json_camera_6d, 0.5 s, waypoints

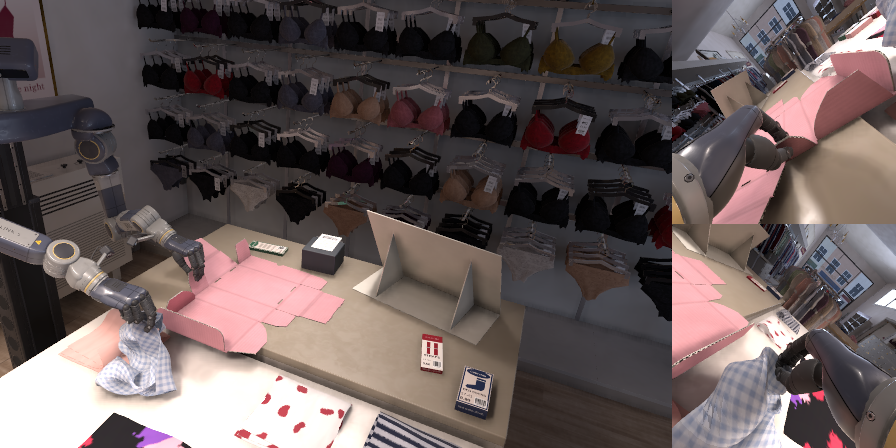R -447 238 1110, 27 90 34, 95 -18 -27, 0, tips 18 45 122, 23 55 125, 6 54 125, -10 43 55, -22 42 50. L -424 159 1433, 34 92 22, -85 19 49, 0, tips 15 -41 124, 21 -53 126, 9 -53 125, -10 -43 56, -22 -41 51. Base. Camera 820, 7 -91 -41
{"right": {"position": [-0.447, 0.238, 1.110], "rotation": [0.185, -0.394, 0.900, 0.945, -0.180, -0.273], "gripper": 0.000, "thumb": [0.018, 0.045, 0.122], "index": [0.023, 0.055, 0.125], "middle": [0.006, 0.054, 0.125], "ring": [-0.010, 0.043, 0.055], "little": [-0.022, 0.042, 0.050]}, "left": {"position": [-0.424, 0.159, 1.433], "rotation": [-0.409, 0.353, -0.841, -0.848, 0.194, 0.494], "gripper": 0.000, "thumb": [0.015, -0.041, 0.124], "index": [0.021, -0.053, 0.126], "middle": [0.009, -0.053, 0.125], "ring": [-0.010, -0.043, 0.056], "little": [-0.022, -0.041, 0.051]}, "base": [0.000, 0.000, 0.000]}

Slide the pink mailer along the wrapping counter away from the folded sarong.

{"right": {"position": [-0.447, 0.237, 1.110], "rotation": [0.185, -0.394, 0.900, 0.945, -0.179, -0.273], "gripper": 0.000, "thumb": [0.017, 0.050, 0.119], "index": [0.022, 0.050, 0.123], "middle": [0.006, 0.050, 0.122], "ring": [-0.010, 0.043, 0.056], "little": [-0.022, 0.042, 0.050]}, "left": {"position": [-0.480, 0.146, 1.461], "rotation": [-0.395, 0.358, -0.846, -0.854, 0.196, 0.481], "gripper": 0.000, "thumb": [0.019, -0.069, 0.111], "index": [0.020, -0.037, 0.119], "middle": [0.005, -0.039, 0.117], "ring": [-0.011, -0.043, 0.056], "little": [-0.021, -0.041, 0.051]}, "base": [0.000, 0.000, 0.001]}
